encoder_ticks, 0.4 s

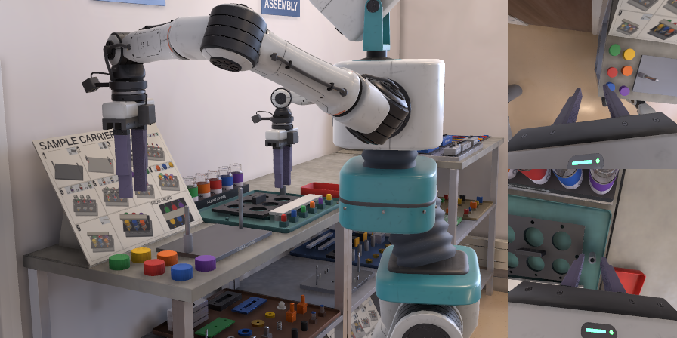R joints 93 85 -99 92 90 -85 22, 397 -532 53, 0 0 -100, -27 -96 0, 40. L joints 127 45 -123 89 115 -86 36, 494 290 197, 0 0 -100, 0 -100 0, 53. Torso joints 355. Base. Camera -61 1422 446, 27 -95 -17, -96 -27 -2
3111,3011,924,3090,3075,1084,2301,40,3491,2566,649,3065,3358,1072,2453,53,355,0,0,2048

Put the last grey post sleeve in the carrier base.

3085,3008,913,3086,3072,1123,2301,40,3491,2566,649,3065,3358,1072,2453,53,356,0,0,2048
